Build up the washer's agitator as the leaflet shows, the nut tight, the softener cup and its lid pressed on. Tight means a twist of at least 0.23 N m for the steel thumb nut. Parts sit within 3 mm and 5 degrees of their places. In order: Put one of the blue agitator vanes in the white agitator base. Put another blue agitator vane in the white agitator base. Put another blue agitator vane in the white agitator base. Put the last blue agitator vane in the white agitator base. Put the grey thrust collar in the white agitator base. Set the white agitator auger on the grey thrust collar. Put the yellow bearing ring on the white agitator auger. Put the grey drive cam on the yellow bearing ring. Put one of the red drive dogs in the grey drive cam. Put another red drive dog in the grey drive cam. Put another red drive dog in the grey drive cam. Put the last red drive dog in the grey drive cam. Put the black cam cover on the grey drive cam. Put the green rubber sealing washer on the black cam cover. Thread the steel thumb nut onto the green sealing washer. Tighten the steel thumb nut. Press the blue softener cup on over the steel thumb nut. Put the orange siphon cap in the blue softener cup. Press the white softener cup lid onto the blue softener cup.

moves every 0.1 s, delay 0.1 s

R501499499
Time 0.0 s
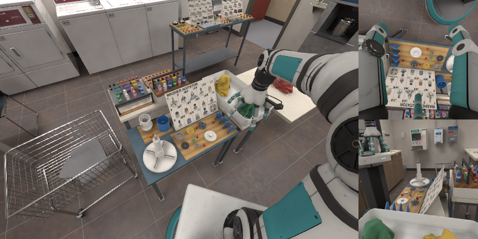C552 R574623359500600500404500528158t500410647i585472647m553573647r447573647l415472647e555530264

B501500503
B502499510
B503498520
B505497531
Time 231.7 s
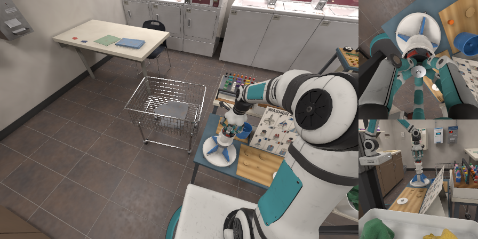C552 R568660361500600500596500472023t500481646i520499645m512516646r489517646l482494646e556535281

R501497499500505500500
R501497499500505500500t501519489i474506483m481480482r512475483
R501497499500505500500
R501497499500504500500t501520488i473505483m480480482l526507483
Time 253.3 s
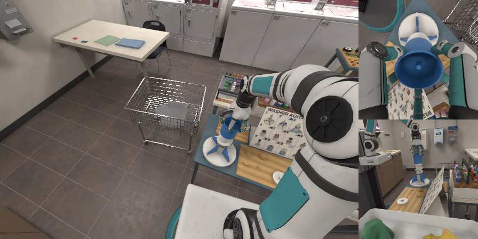C552 R568649361500600500557500582084t500451646i548485646m530542646r470541646l454485646e556533276

hold
R501504497
R501500497t500510498i486504497m491487497r509488497l514504497
R501500498t500503499i495501499m497495499r503496499l505501499
Rt500499500i500499500m500499500r499500500l499500500
Rm500501500
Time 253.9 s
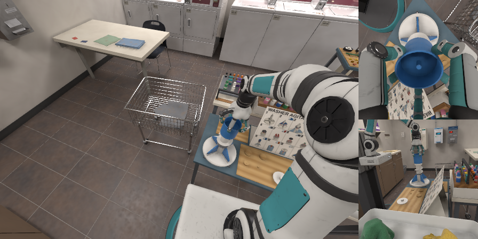C552 R568648361500600500557500582088t500449647i550484646m531544647r469542646l452485646e556533275

Rt500499500i501500500r499500500
Rm500501500r500501500l499500500
Rt500497500i502499500m501502500r499502500l497499500
R501499498t500493500i506498500m504505500r496506500l493497500
Rm504505500
Ri503499500m503502500r498503500
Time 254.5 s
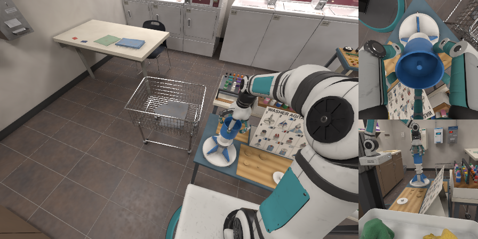C552 R568649361500600500557500582097t500444647i554483646m534547647r467545646l448483646e555533275

R501497499m500499500
R501488499
R501480500t500502500i498500500r501498500l502501500
R503480504t500506500i495501500m497496500r503496500l505502500
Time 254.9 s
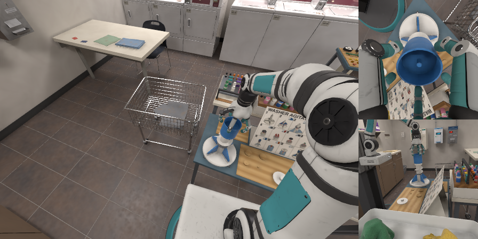C552 R568644361500600500557500582100t500442647i555482646m535548647r466547646l445482646e555532273

R506484510t500509500i492503500m496494500r505493500l508503500
R511488524t500510500i490503500m494492500r506491500l510503500
R515491536t500510500i489504500m493491500r507491500l511503500
R516497543t500511500i489504500m493491500r507491500l511503500
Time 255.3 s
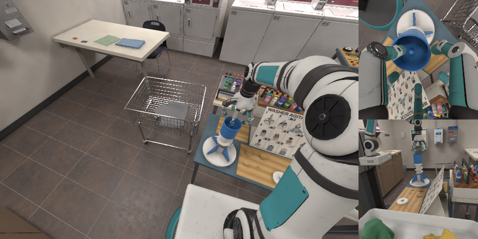C552 R573638372500600499557500582079t500454647i545485647m529540647r472538646l456486646e557535280

R515503546t500511500i489504500m493490500r507491500l511504500
R513513542t500511500i489504500m493490500r507491500l511504500
R511523535t500511500i489503500m493490500r507491500l511504500
R509533527t500505500i489503500m493491500r506491500l510503500
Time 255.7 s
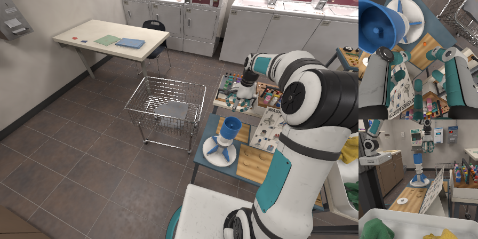C552 R578644390500600499557501582051t500468647i532490647m520528647r481527646l469490647e561545297

R506541520t500505500i495501500m497496500r502496500l505501500
R504547513t500504500i496501500m497496500r502496500l503501500
R504550507t500506498i493502497m496494497r504494497l507502497
R505551504t500501500i499501500m499498500r501499500l501500500
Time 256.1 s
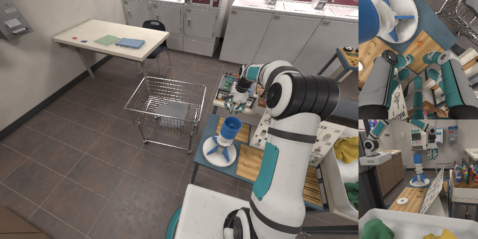C552 R580665397500600499557501582036t500474646i525492646m516522646r485521646l476492646e563555309

R506550502i500500501
R506550500t500499501i502500501m501501501r499501501
R506550498
R506550497
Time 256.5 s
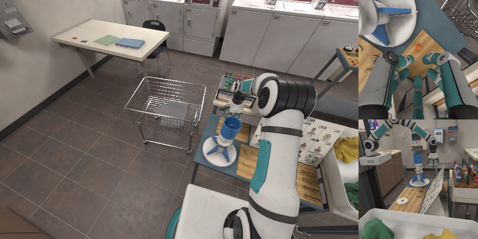C552 R582685398500600499557501582036t500474647i525492647m516521647r485521646l475492646e565563315

R506548498
R505542499
R503535499
R502525498
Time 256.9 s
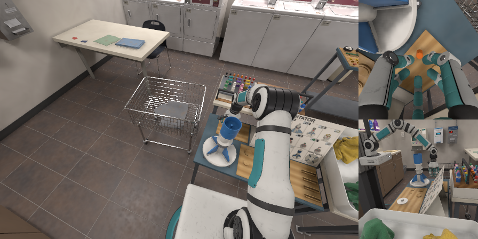C552 R584706398500600499557501582036t500474647i525492646m516521647r484521646l475492647e568574323

R501515499
R501506499
hold
hold
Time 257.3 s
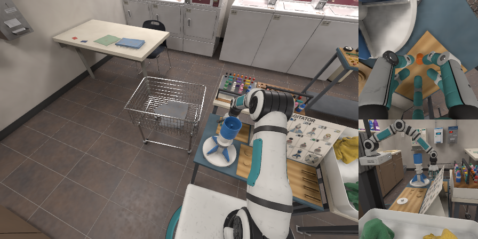C552 R585712398500600500557500582036t500474647i525492646m516521647r484521646l475492647e569580325

hold
R500506501
R500513502
R500515501
R500514501501500501500
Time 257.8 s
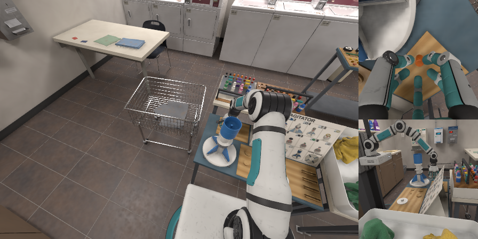C552 R585715399500600499557500582036t500474647i525492646m516521647r484521646l475492647e569582326

R500511500
R501507499
R501502499
hold
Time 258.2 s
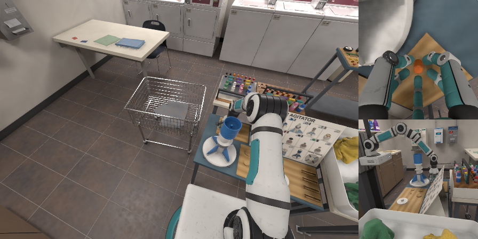C552 R584720399499600500557500582036t500474647i525492646m516521647r484521646l475492647e569586328

hold
Rt500502500i499500500m499499500r501500500l501501500
Rt500506500i495501500m497496500r503497500l505502500
Rt500509500i492502500m495493500r505494500l508503500
Rt500510500i490503500m494491500r506492500l510503500
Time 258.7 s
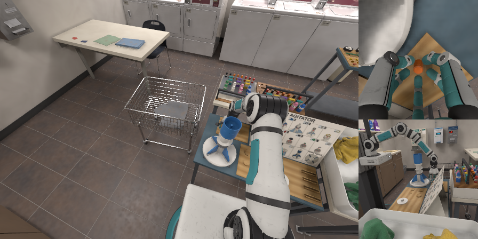C552 R585720399499600500557500582033t500476647i524492646m515520647r485520646l476492647e569586328

Rt500506500i495502500m497496500r506492500l505502500
Rt500504500i495502500m496495500r503496500l506502500
Rt500503498i498501498m498497498r501498498l503501498
Rt500506497i493502496m495493496r504495496l507502496
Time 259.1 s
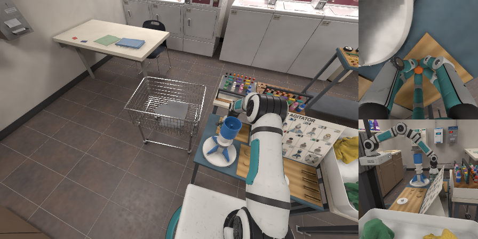C552 R585720399499600500557500582017t500484648i516495647m510514648r490514648l484495647e569586328

Rt500508495i491503494m493491493r505492494l509503494
Rt500507496i492503496m494492494
hold
R500498499
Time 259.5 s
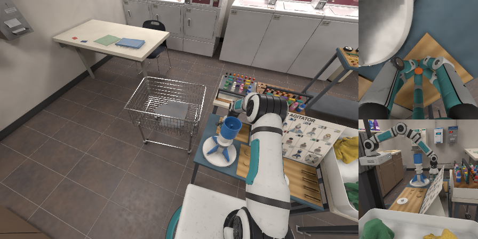C552 R585720399499600500557500582015t500485646i515495646m510513646r490514646l485495646e569586328

R500490500i493502496r505493496
R500479499
R501466497
R500457494
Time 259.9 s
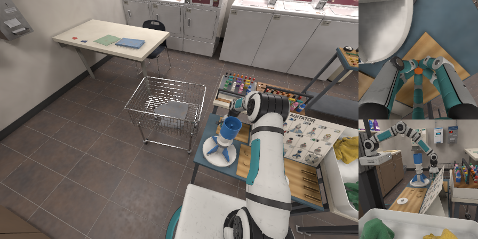C552 R584716399499600500557500582015t500486646i515495646m510513646r490514646l485495646e569583326

R497451493
R493450493
R489451494
R486452496
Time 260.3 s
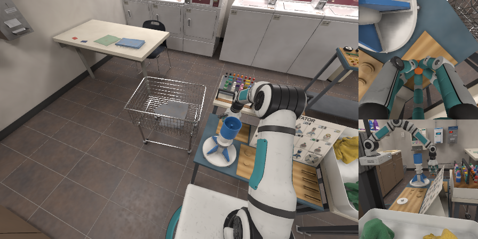C552 R583696397499600501557500582015t500486646i514495646m510513646r490514646l485495646e567568319

R484452496499500500500
R482451495
R482451495
R482452494
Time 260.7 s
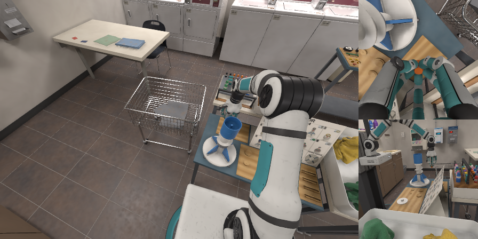C552 R574671395500600500557500582015t500486646i514495646m510513646r490514646l485495646e561553308

R482453491
R483454487
R485455481
R489457474
